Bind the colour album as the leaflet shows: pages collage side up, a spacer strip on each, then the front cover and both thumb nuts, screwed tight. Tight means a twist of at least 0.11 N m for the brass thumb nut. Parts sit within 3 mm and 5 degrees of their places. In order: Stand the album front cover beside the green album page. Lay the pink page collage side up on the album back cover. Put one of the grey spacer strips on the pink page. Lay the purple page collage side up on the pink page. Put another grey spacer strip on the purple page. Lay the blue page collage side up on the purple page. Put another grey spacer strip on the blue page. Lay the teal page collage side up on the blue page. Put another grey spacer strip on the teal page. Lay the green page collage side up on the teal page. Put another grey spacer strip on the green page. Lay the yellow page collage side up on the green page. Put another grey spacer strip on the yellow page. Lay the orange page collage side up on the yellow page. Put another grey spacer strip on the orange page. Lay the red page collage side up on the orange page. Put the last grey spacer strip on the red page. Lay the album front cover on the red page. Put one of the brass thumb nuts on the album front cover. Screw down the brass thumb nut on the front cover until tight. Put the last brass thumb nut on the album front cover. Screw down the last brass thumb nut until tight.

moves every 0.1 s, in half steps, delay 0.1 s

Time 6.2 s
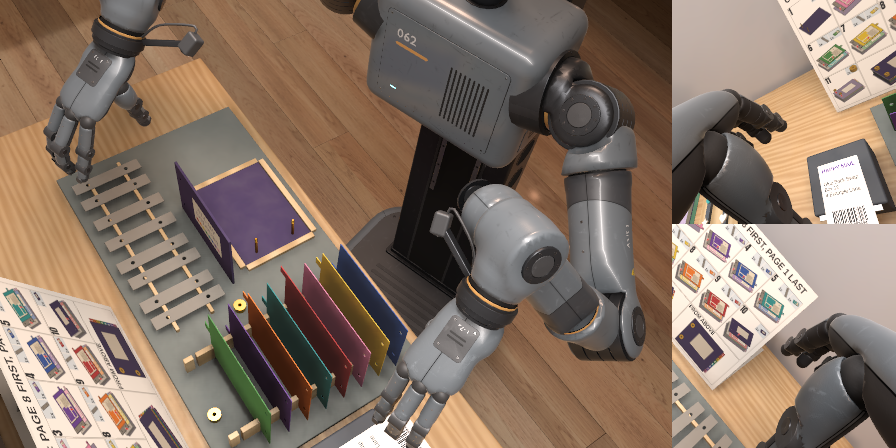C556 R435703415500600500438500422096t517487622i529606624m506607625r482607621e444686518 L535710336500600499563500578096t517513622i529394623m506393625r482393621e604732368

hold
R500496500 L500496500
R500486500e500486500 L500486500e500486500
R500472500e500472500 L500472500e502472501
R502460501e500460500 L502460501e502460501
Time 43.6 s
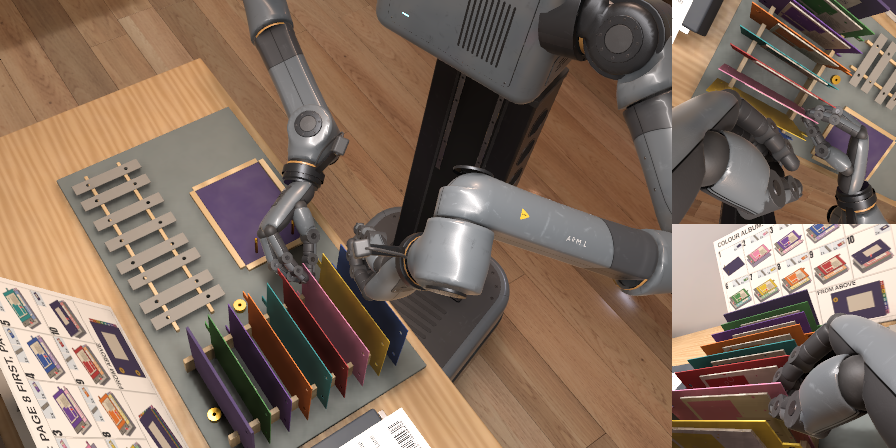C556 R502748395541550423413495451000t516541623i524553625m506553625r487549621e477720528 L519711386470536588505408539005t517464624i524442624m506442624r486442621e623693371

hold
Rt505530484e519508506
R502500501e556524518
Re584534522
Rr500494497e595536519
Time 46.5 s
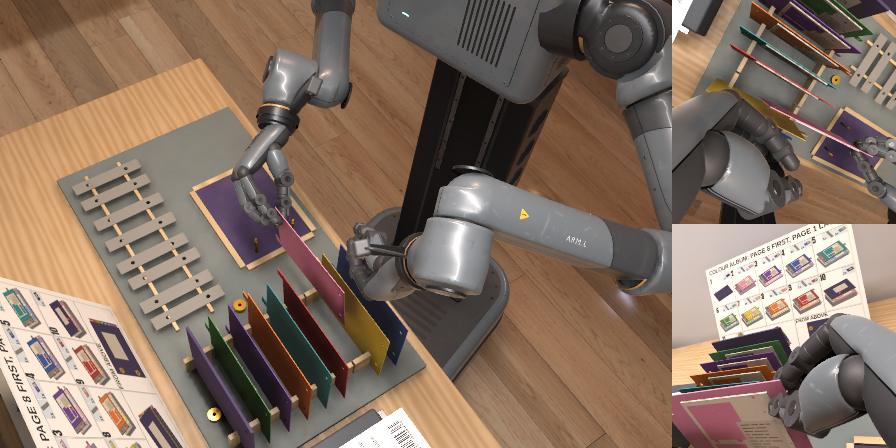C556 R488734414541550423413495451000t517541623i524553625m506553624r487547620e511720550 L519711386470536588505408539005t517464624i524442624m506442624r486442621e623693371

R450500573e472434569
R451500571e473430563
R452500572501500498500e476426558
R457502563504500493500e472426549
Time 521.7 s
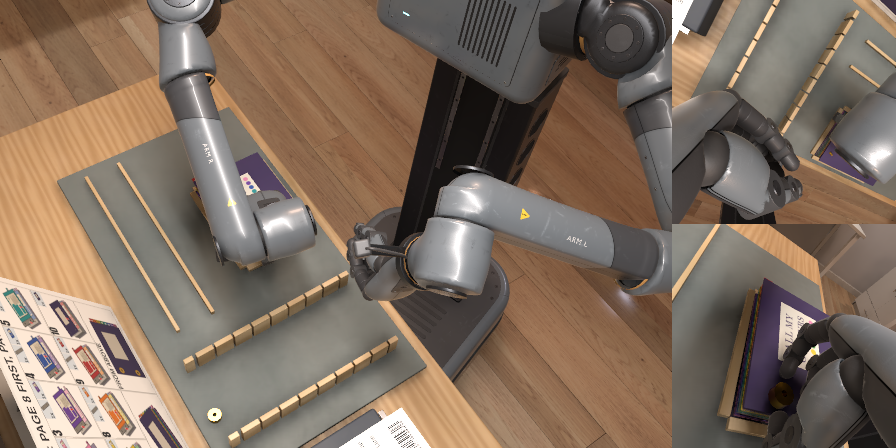C556 R483764418499600503472497596018t518522608i526570609m506544575r487540566e456681461 L519711386470536588505408539005t517464624i524442624m506442624r486442621e623693371

hold
Rt500502500i500498500
Rt499505500i499494500
hold
Rt500504500i500494500
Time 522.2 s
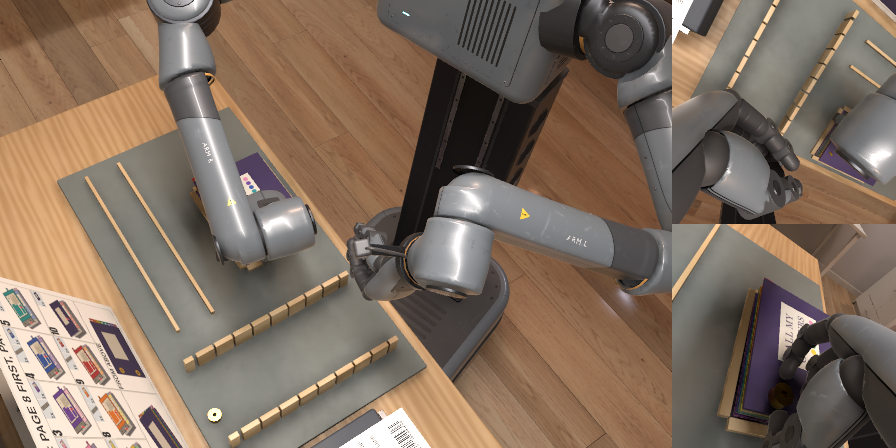C556 R483764418499600503472497596015t518524608i526567610m506544575r487540566e456681461 L519711386470536588505408539005t517464624i524442624m506442624r486442621e623693371

Ri499494500
Rt500502500i499494500
Rt500502499i499494499
Rt500500499i500498498
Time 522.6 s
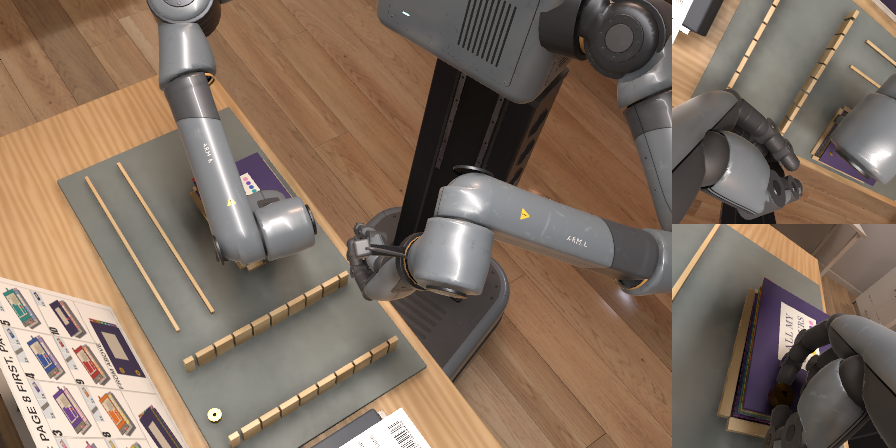C556 R483764418499600503472497596007t517528608i525559610m506544575r487540566e456681461 L519711386470536588505408539005t517464624i524442624m506442624r486442621e623693371

Rt501503498i500496497m500500497r500500498
Rt501506498i500494496r500500497
Rt501505498m500500497r500500497
Rt501506498i500492497m500500497r500500497
Rt501505498m500500497r500500497
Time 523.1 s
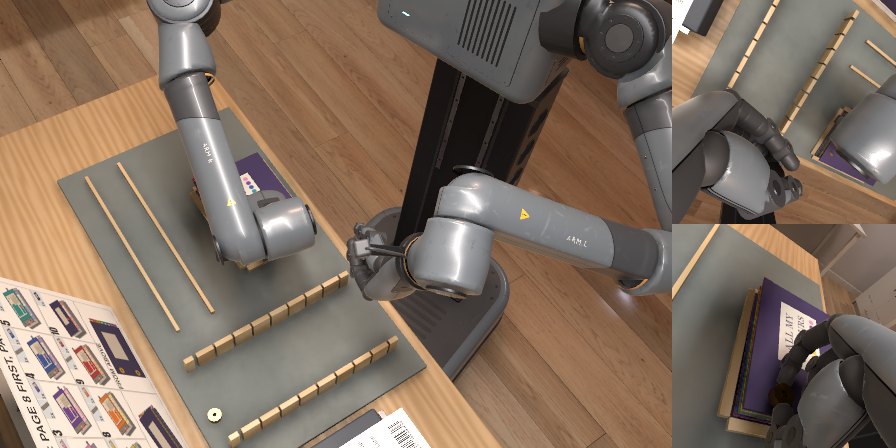C556 R483764418499600503472497596006t517529607i525559609m506544572r487540563e456681461 L519711386470536588505408539005t517464624i524442624m506442624r486442621e623693371

Rt501503499i500495498m500500497r500500497
Rt501502499i500496498m500500497r500500497
Rm500500497r500501498
Rt500502499m500501498
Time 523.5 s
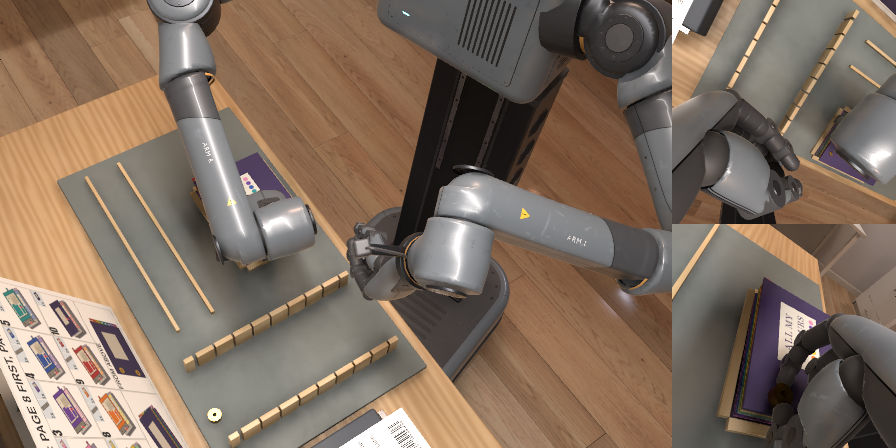C556 R483764418499600503472497596006t517529608i525560610m506544567r487540559e456681461 L519711386470536588505408539005t517464624i524442624m506442624r486442621e623693371

Rr500501500
hold
R500500500500506500500
R501500498500512500500e499494497
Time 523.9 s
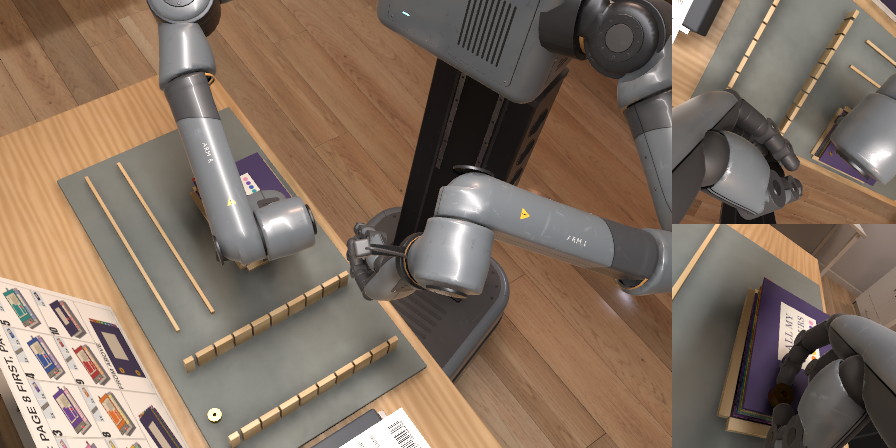C556 R483764418499600503473497596007t517529608i525560610m506545566r487541559e456681461 L519711386470536588505408539005t517464624i524442624m506442624r486442621e623693371

R501500498500522500500e498490496
R500500500500530500500t501502499m500500501e497496501
R500498500500534500500
R500500500500536500500
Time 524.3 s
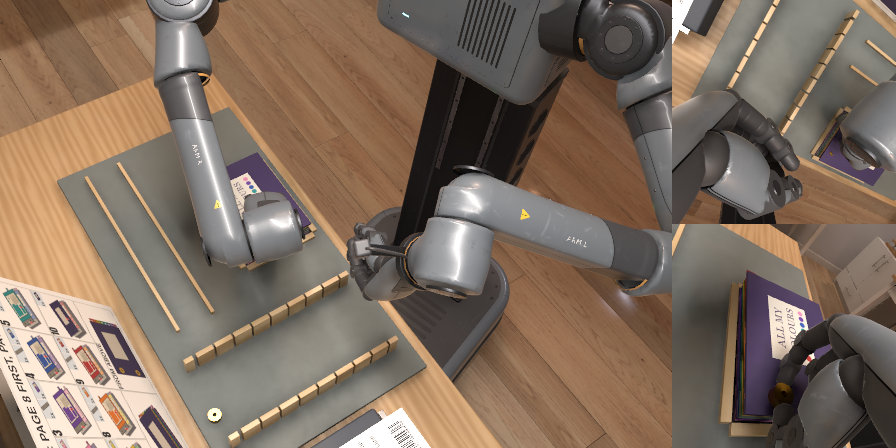C556 R483764418499600503494497600006t517529607i525559609m506545567r487542559e456680461 L519711386470536588505408539005t517464624i524442624m506442624r486442621e623693371

R500500500500534500500
R500498500500534500500
R500498500500534500500t502503499i500495498m500500499
R500500500500536500500r500501499
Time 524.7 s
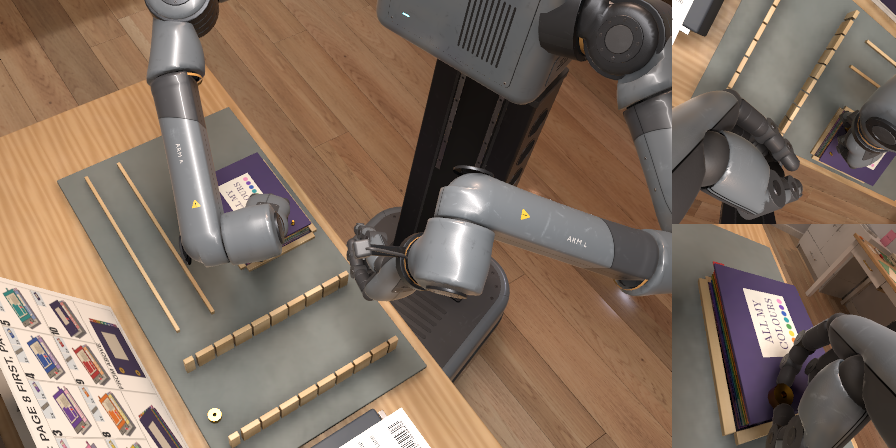C556 R483764418500600503517497599006t516529608i525559609m506545567r487542559e455682463 L519711386470536588505408539005t517464624i524442624m506442624r486442621e623693371

R500500500498536499500t502504498i500494497m500500498r500501498
R500498500498534499500t502505498m500500498
R500498500500534500500m500500498
R500498500500534500500t502506497i500493496r500500499
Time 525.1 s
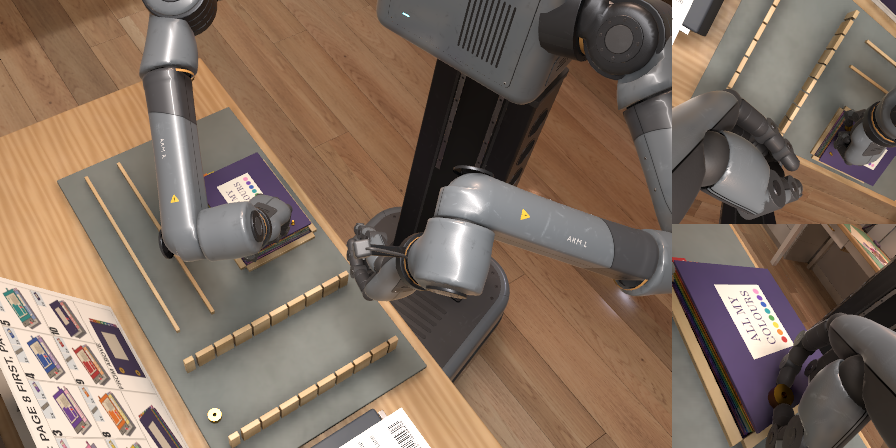C556 R483764417501600503545497589006t516529608i525558609m506545564r486542557e453684468 L519711386470536588505408539005t517464624i524442624m506442624r486442621e623693371

R500500500500534500500
R500500500498534499500
R500498500498534499500
R500498500500534500500
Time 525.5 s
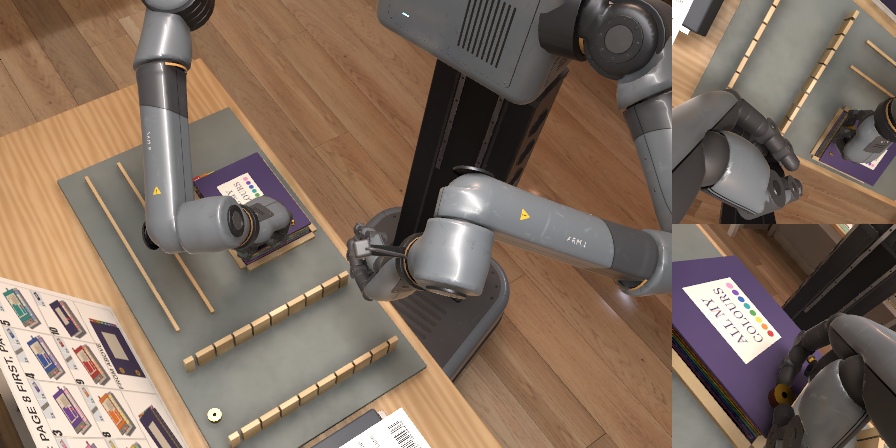C556 R483764417501600502566498575006t516529607i525558609m506545564r486542557e452686473 L519711386470536588505408539005t517464624i524442624m506442624r486442621e623693371

R500500500500536500500
R500500500500536500500
R500498500498534499500e496514532
R500500500498534499500e495514534
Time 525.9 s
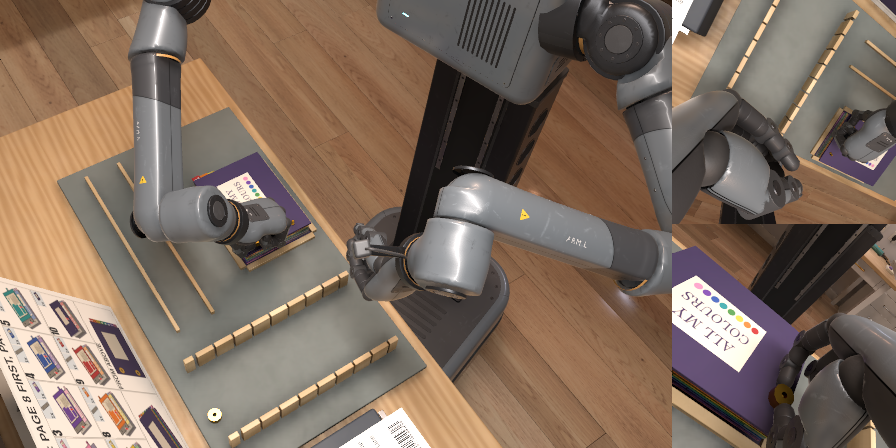C556 R483764417502600502582497557006t516529607i525558609m506545564r486542557e450687476 L519711386470536588505408539005t517464624i524442624m506442624r486442621e623693371

R498500499500534500500
R498498499500534500500
R498500499500534500500
R498500499498534499500
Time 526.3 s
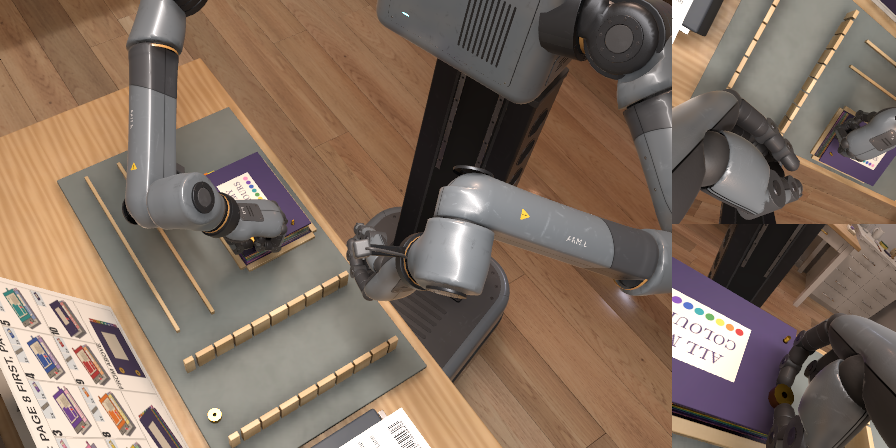C556 R483764417502600501595497531006t516529607i525558609m506545564r486542557e449689485 L519711386470536588505408539005t517464624i524442624m506442624r486442621e623693371

R500500500498534499500
R500500500500534500500t502503499i499495498
R498500499500534500500t502504498i499494497
R498500499500536500500t503505498
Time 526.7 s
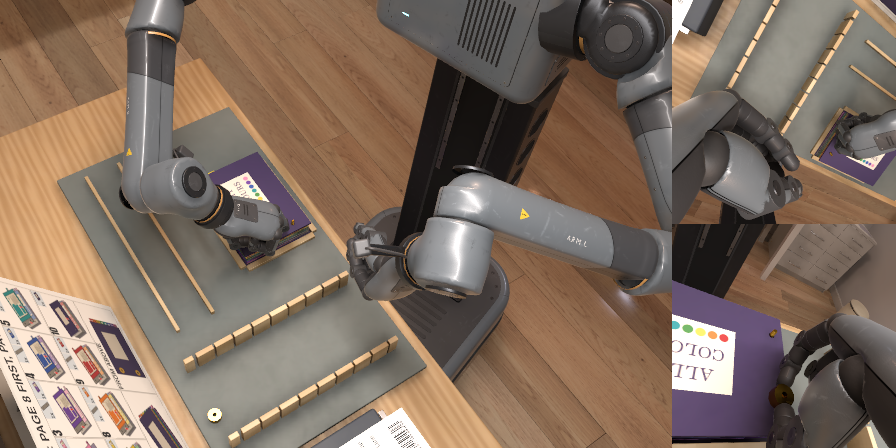C556 R482764417503600501600497506006t516529608i525559609m506545564r486542557e448690491 L519711386470536588505408539005t517464624i524442624m506442624r486442621e623693371

R500500500500536500500
R500500500500534500500
R499500502500534500500t502505498
R499500502500534500500t502506497i499493496
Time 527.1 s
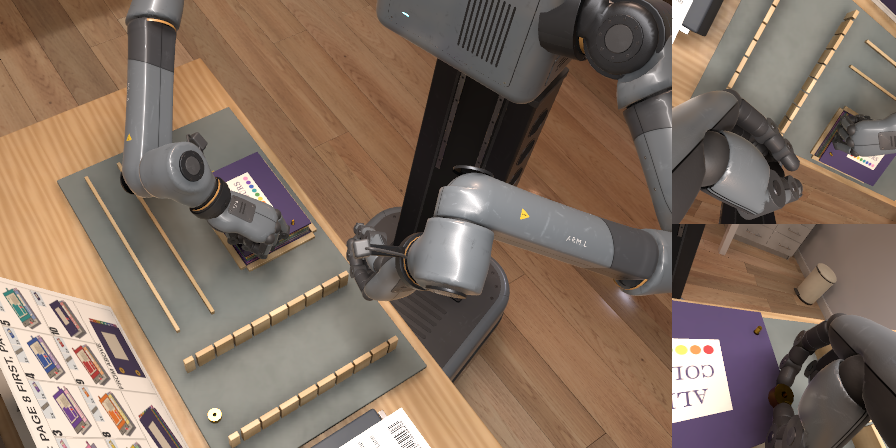C556 R482764416503600500598497480006t517529608i525558609m506545564r486542557e447689498 L519711386470536588505408539005t517464624i524442624m506442624r486442621e623693371

R499500502498534499500
R499500502497534501500t502506498
R499500502499534502500
R499500502500534500500
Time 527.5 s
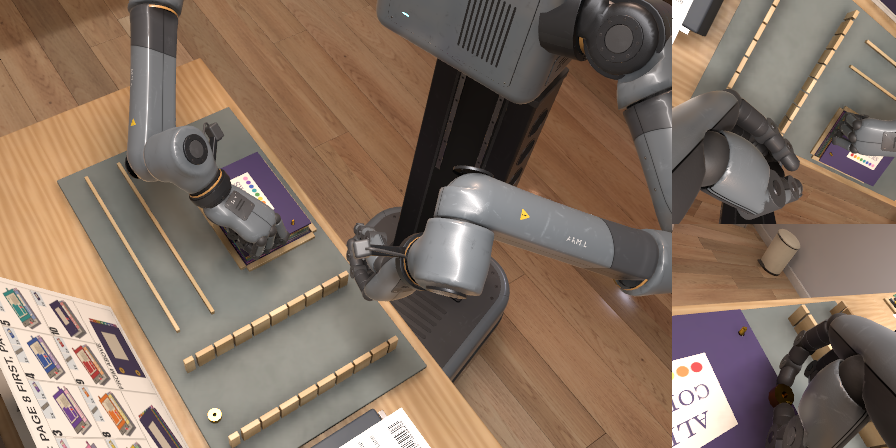C556 R482764416502600499591497458006t517529607i525558609m506545564r486542557e446688503 L519711386470536588505408539005t517464624i524442624m506442624r486442621e623693371

R499500502500534500500
R500500500500536500500
R500500500500536500500
R499500502500534500500
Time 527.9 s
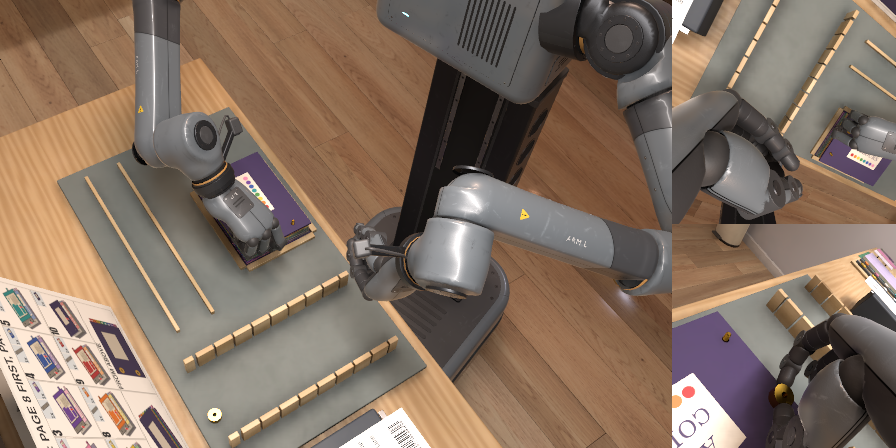C556 R482764416502600498574497433006t517529608i525558609m506545564r486542557e446686510 L519711386470536588505408539005t517464624i524442624m506442624r486442621e623693371

R499500502500534500500
R499500502500534500500
R499500502500534500500
R499500502500534500500
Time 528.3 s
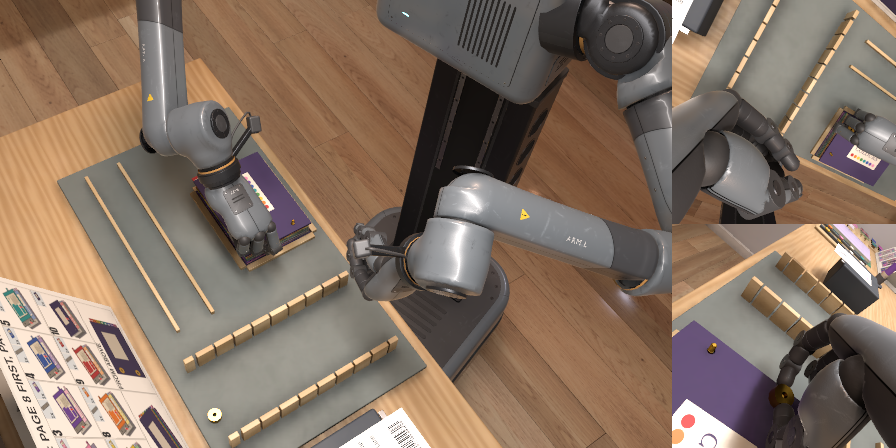C556 R481764416502600498555497416006t517529608i525558609m506545564r486542557e445682513 L519711386470536588505408539005t517464624i524442624m506442624r486442621e623693371

R499500502499534502500
R499500502500534500500
R502500501500528500500e502500508
R504500500500522500500e510526519
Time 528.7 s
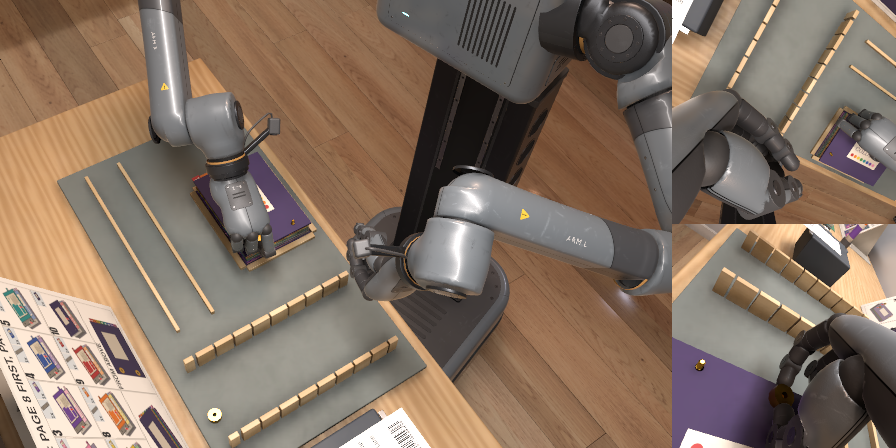C556 R481764417501600497533497406006t517529608i525558609m506545564r486542557e445679514 L519711386470536588505408539005t517464624i524442624m506442624r486442621e623693371

R512500495500516500500e532572537
R506498497500518500500e561616558
R502498501500526500500e593640567
R499500502500532500500e616638554
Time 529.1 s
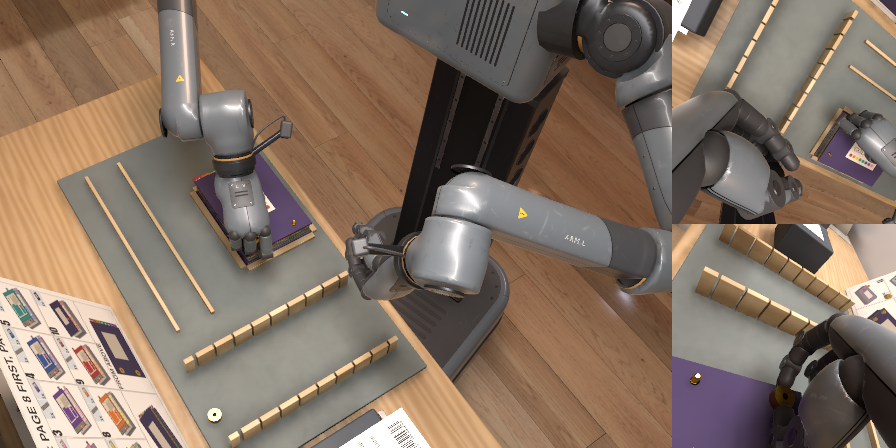C556 R482764416501600497519497402006t516529608i525558609m506545564r486542557e456700525 L519712386470536588505408539005t517464624i524442624m506442624r486442621e623693371

R499500502500530500500e608604533
R498500503502522501500e581568516
R499500502502512501500e543536506
R499500502e515512502
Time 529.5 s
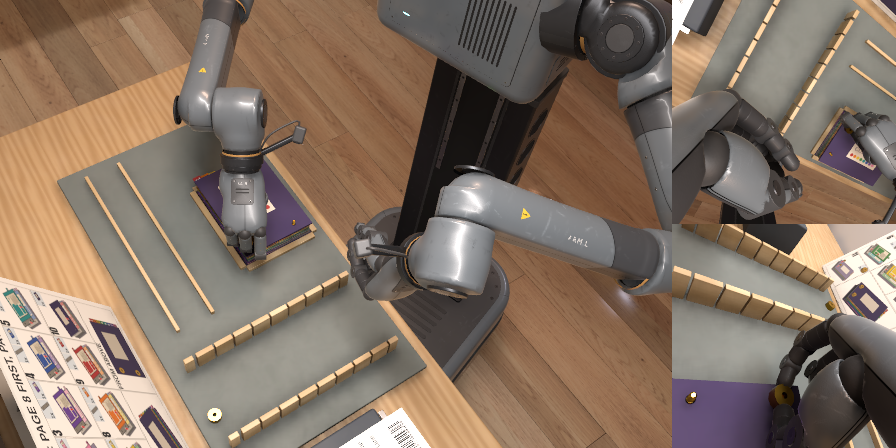C556 R481764417500600497502497400006t517529608i525558609m506545564r486542557e473716530 L519711386470536588505408539005t517464624i524442624m506442624r486442621e623693371

hold
hold
R500500500500506500500t502503498i499497498e521514500
R500500500500512500500i500497499m500500501r500500501e545530502
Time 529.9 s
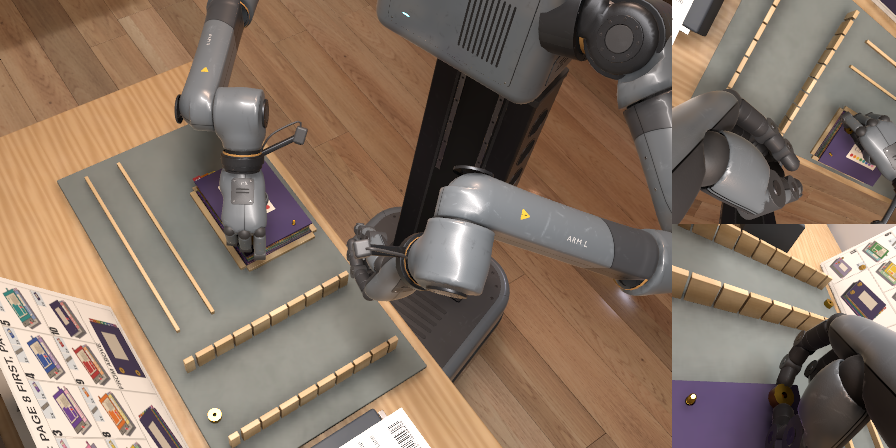C556 R481764417500600497501497400006t517529608i525558609m506545564r486542557e475718530 L519711386470536588505408539005t517464624i524442624m506442624r486442621e623693371

R500498500500520500500e574546498
R500498500500524500500i500496498e594552496
R502500501500522500500t502504498i500495497e585540493
R502500501502516501500t502505498i500494497m500500499e560524492
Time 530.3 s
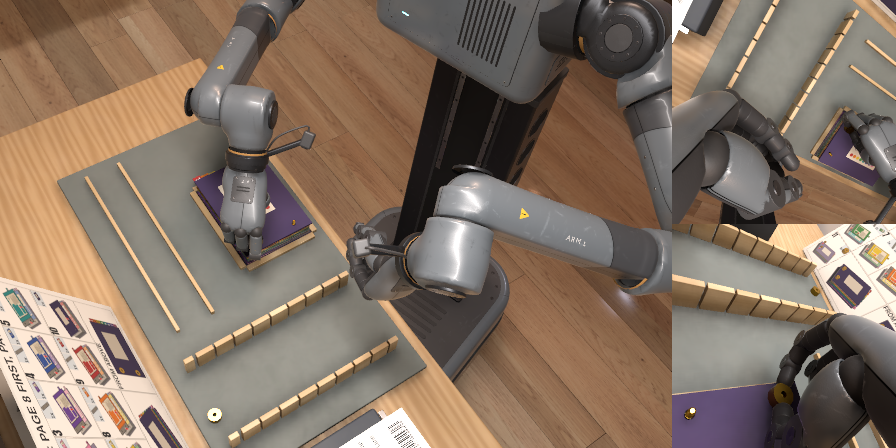C556 R481764417500600497485497401006t518529607i525559609m506545565r486542557e492727529 L519711386470536588505408539005t517464624i524442624m506442624r486442621e623693371

R502500501502508501500r500500499e531512494
Rt502506498i500493497
hold
Rt502506497
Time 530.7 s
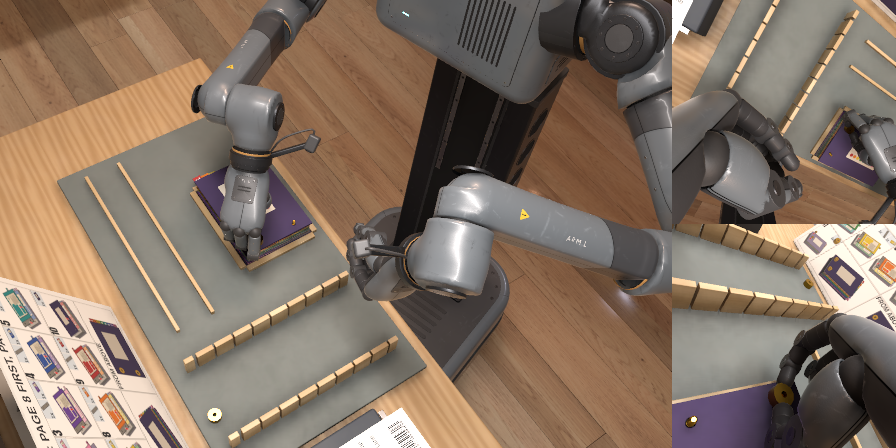C556 R481764417500600497481497402006t518529608i525559609m506545564r486542557e496728529 L519711386470536588505408539005t517464624i524442624m506442624r486442621e623693371

Rt501505498i499495498
Rt501502499i500498499e508504498
R500498500t500499500i500501500
Rt500498500i500501500e513504498
Rt500498500i500502500
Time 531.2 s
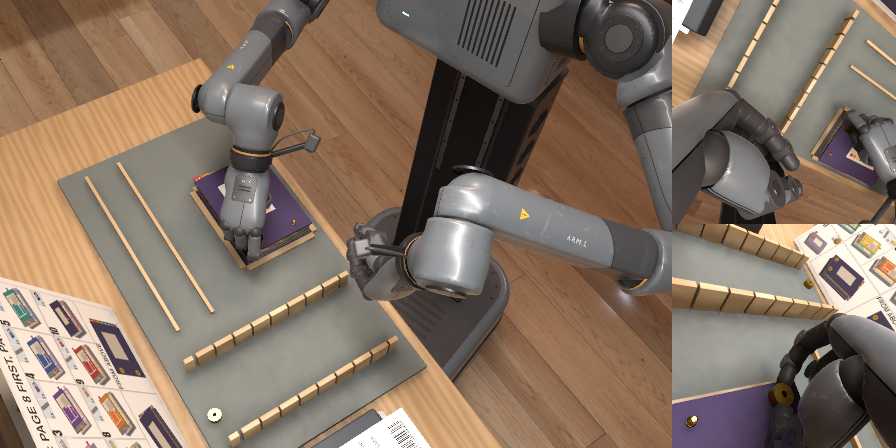C556 R481764417500600497482497402008t517528608i525560609m506545564r486542557e498729528 L519711386470536588505408539005t517464624i524442624m506442624r486442621e623693371

Rt500497500i500502500
R500500500t501494500i501507499m500500502r500499502
Rt500493501i501509500m500499506r500499505
Rt500497500m500500506r500499505
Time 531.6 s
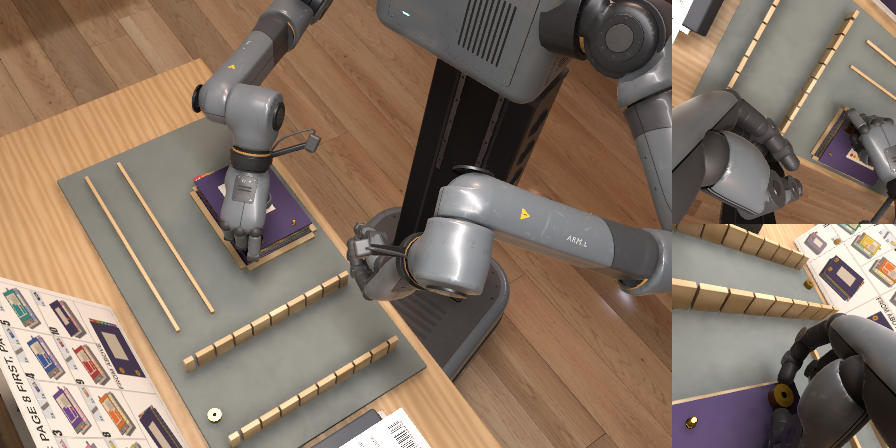C556 R481764417500600498482498402015t518523608i526565609m506544565r487542558e498729528 L519711386470536588505408539005t517464624i524442624m506442624r486442621e623693371

Rm500500506r500499506
Ri500501500m500500505r500499505
Rt500501500m500500504
R500500500500496500500r500500502
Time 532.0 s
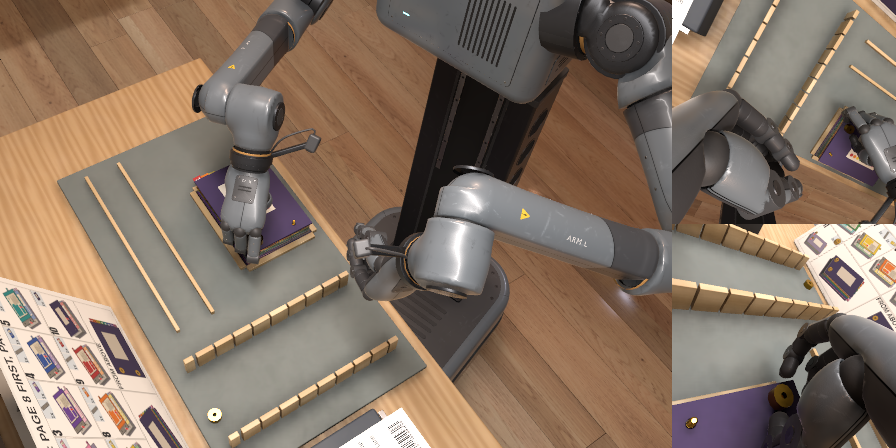C556 R481764417500600498482498402019t517521608i526570609m506544573r487540565e498729528 L519711386470536588505408539005t517464624i524442624m506442624r486442621e623693371

R500500500500486500500
R500502500500476500500m500500501r500500501
R501502498500468500500
R499500497498466499500
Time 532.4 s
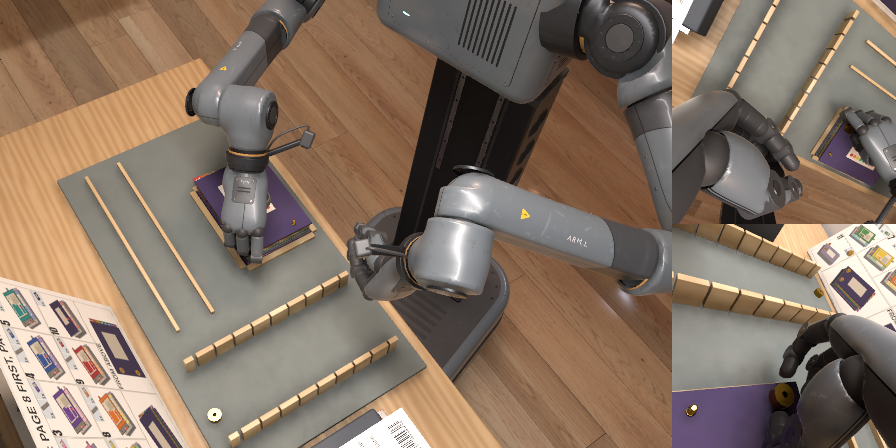C556 R481764417500600498498498400018t517522608i526570609m506544575r487540567e493728528 L519711386470536588505408539005t517464624i524442624m506442624r486442621e623693371

R501500498498466499500
R501500498500464500500
R503500499500464500500
R501500498500466500500
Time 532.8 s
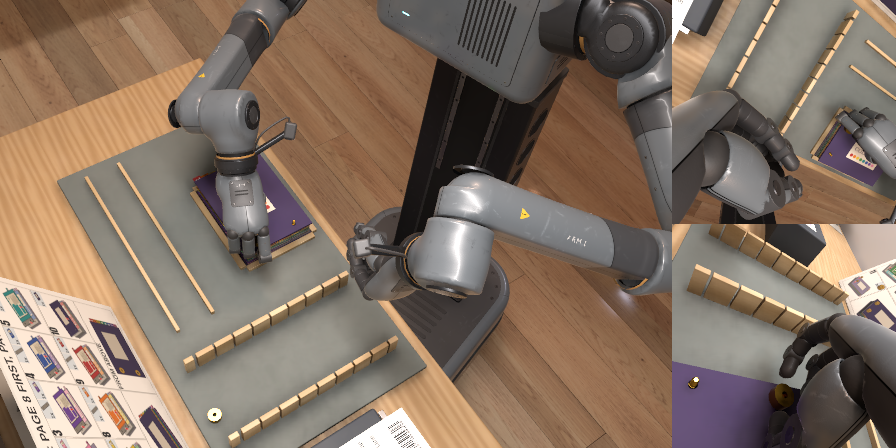C556 R481764417501600497524497403018t517522608i526570609m506544575r487540567e486725526 L519711386470536588505408539005t517464624i524442624m506442624r486442621e623693371

R501498498500466500500
R503498499501466498500
R503500499501466498500
R503500499500464500500
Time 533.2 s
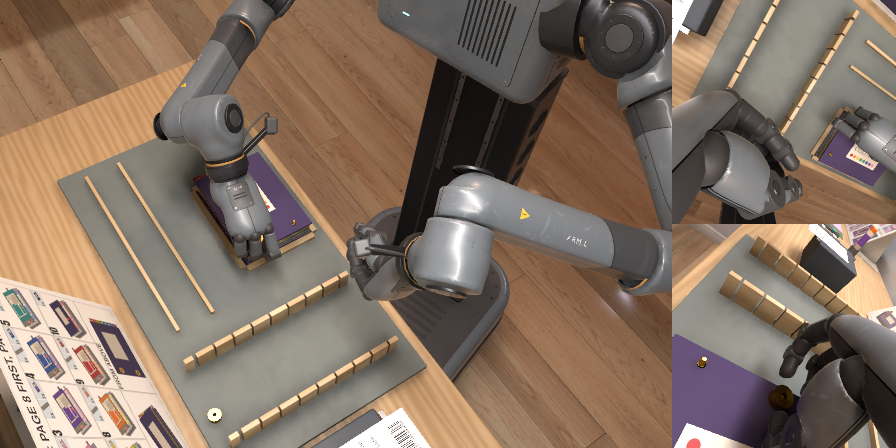C556 R482764416501600498548497413018t517522608i526570609m506544575r487540567e480724522 L519711386470536588505408539005t517464624i524442624m506442624r486442621e623693371

R503500499500464500500
R501500498500466500500
R501500498500466500500
R500500500500466500500
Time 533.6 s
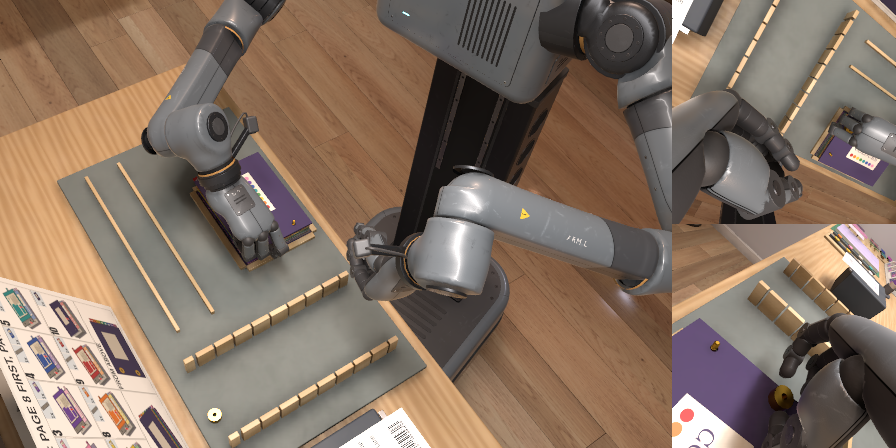C556 R482764416502600498567497426018t517522608i526570609m506544575r487540567e477722518 L519711386470536588505408539005t517464624i524442624m506442624r486442621e623693371

R502500501500466500500
R502500501501466498500
R502500501501466498500
R503500499500464500500
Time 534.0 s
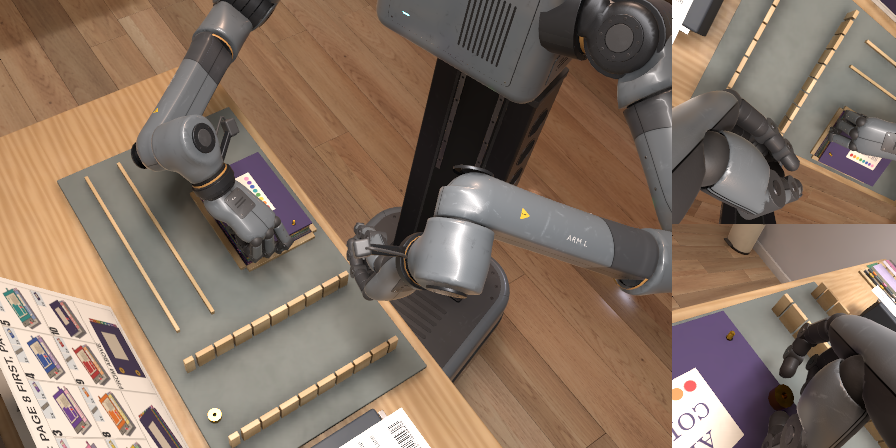C556 R482764416503600499586497449018t517522608i526570609m506544575r487540567e472720511 L519711386470536588505408539005t517464624i524442624m506442624r486442621e623693371

R501500498500464500500
R500500500500466500500
R502500501500466500500
R503500502500466500500
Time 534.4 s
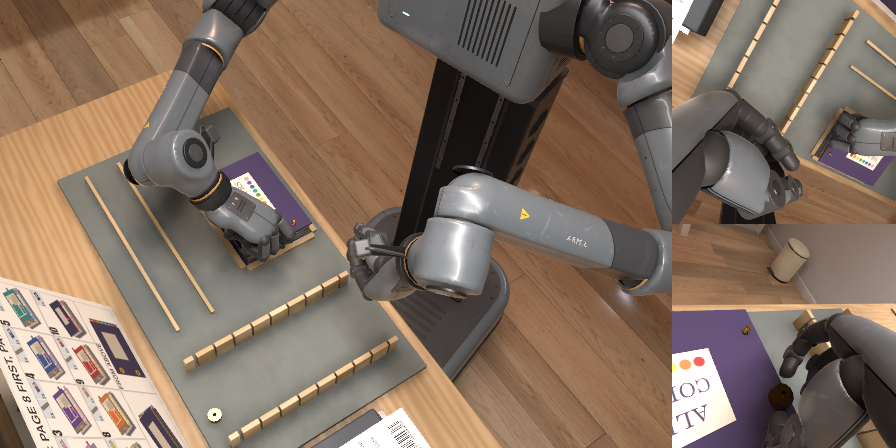C556 R483764416503600499596497474018t517522608i526570609m506544575r487540567e468718504 L519711386470536588505408539005t517464624i524442624m506442624r486442621e623693371

R502498501500466500500
R500498500502466501500
R503500499502464501500
R503500499500466500500
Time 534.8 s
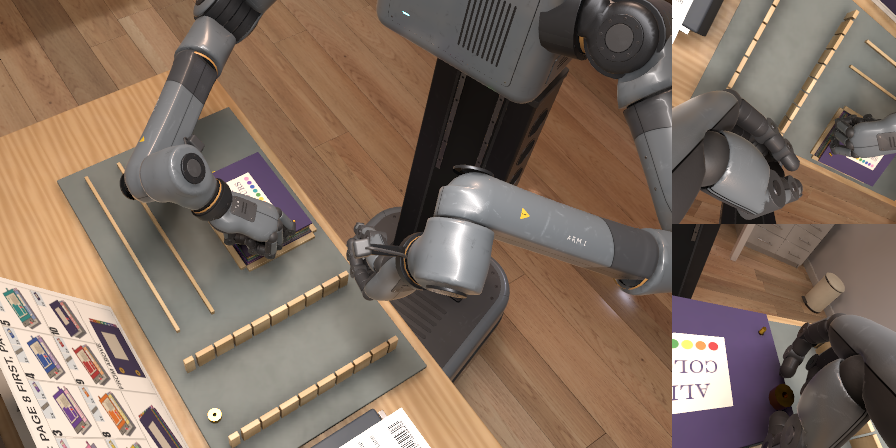C556 R483764416503600500600497500018t517522608i526570609m506544575r487540567e466716497 L519711386470536588505408539005t517464624i524442624m506442624r486442621e623693371

R502500501500466500500
R501500503500466500500
R499500502500464500500
R500500500500464500500
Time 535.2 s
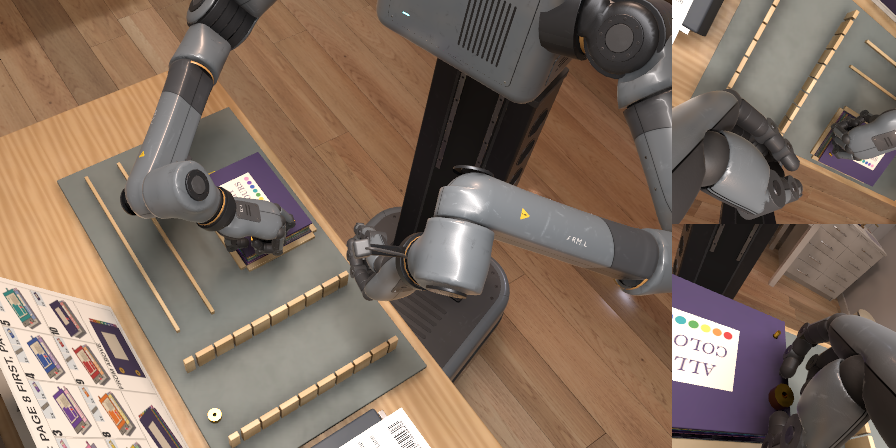C556 R483764417503600501597497526018t517522608i526570609m506544575r487540567e464713491 L519711386470536588505408539005t517464624i524442624m506442624r486442621e623693371

R502498501500466500500e485478471
R502498501500466500500e479470472
R499500502502466501500e480470470
R500500500502466501500e485470471
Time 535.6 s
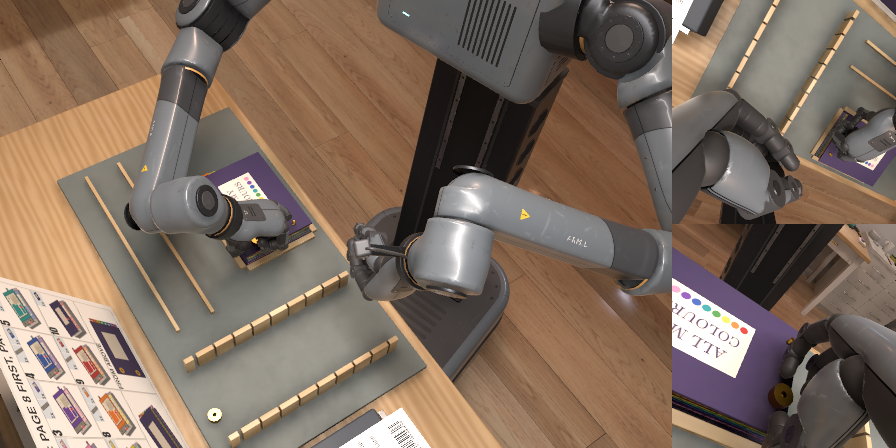C556 R483764417503600501588497547018t517522608i526570609m506544575r487540567e461709486 L519711386470536588505408539005t517464624i524442624m506442624r486442621e623693371

R502500501500466500500e486470472
R502500501500466500500e488470473
R501500503500464500500e488470473
R499500502500464500500e491470472
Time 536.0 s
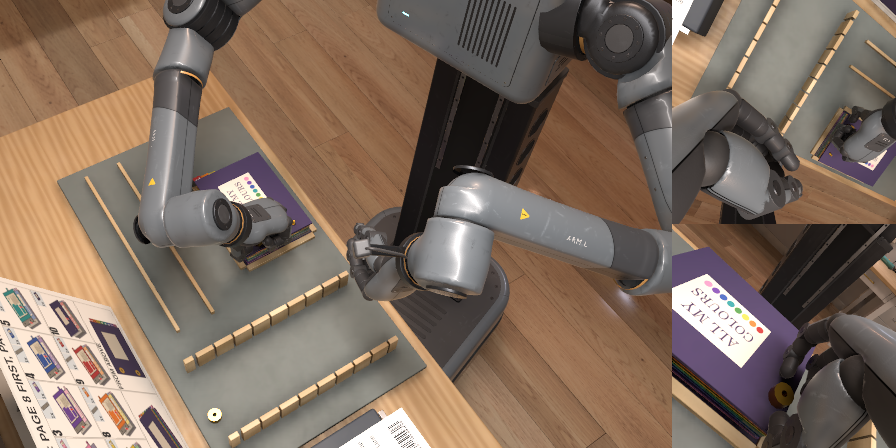C556 R483764417502600502570497571018t517522608i526570609m506544575r487540567e458701478 L519711386470536588505408539005t517464624i524442624m506442624r486442621e623693371

R499500502500466500500e492470473
R502500501500466500500e492470473
R502500501500466500500e494470474
R501498503500466500500e496470475
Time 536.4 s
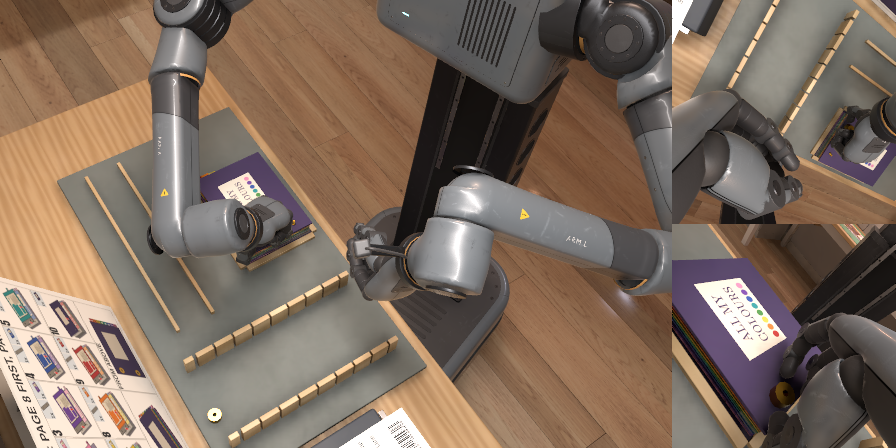C556 R483764417501600502552497585018t517522608i526570609m506544575r487540567e456696474 L519712386470536588505408539005t517464624i524442624m506442624r486442621e623693371

R501498503500466500500e496468475
R501500503500464500500e499470474
R499500502500466500500e501476478
R500500500500466500500e501476478
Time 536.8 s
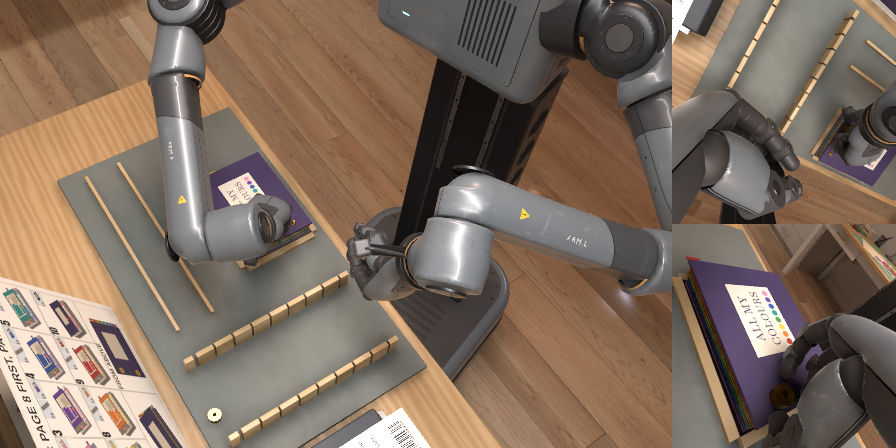C556 R483764418501600503525497597018t517522608i526570609m506544575r487540567e456688467 L519711386470536588505408539005t517464624i524442624m506442624r486442621e623693371

R502500501500466500500e499474477
R502498501500464500500
R499498502500464500500
R499498502500466500500
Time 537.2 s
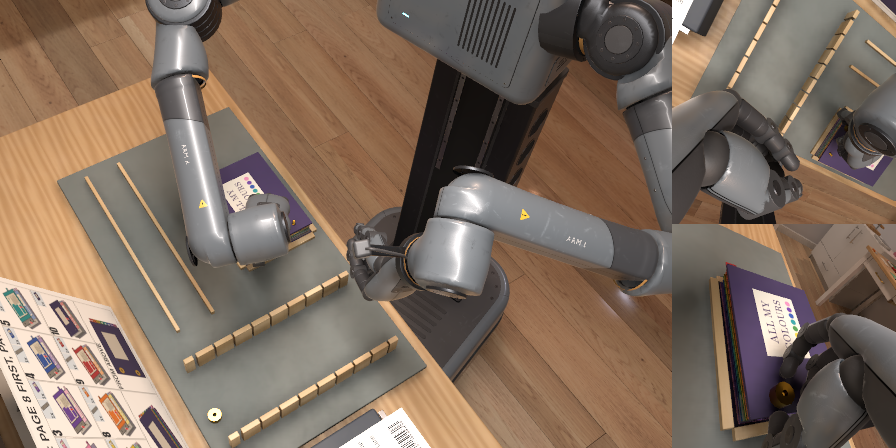C556 R483764418500600503502497600018t517522608i526570609m506544575r487540567e456685464 L519711386470536588505408539005t517464624i524442624m506442624r486442621e623693371

R499500502500466500500
R499500502500466500500e503480486
R497500501502474501500e502476485
R497500501500482500500e501478487
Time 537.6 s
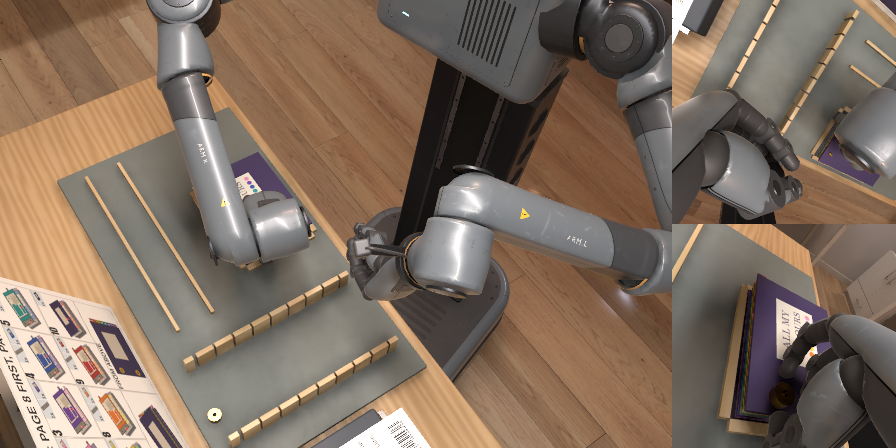C556 R483764418499600503475497597018t517522608i526570609m506544575r487540567e456680460 L519711386470536588505408539005t517464624i524442624m506442624r486442621e623693371

R499500502500490500500
hold
hold
hold
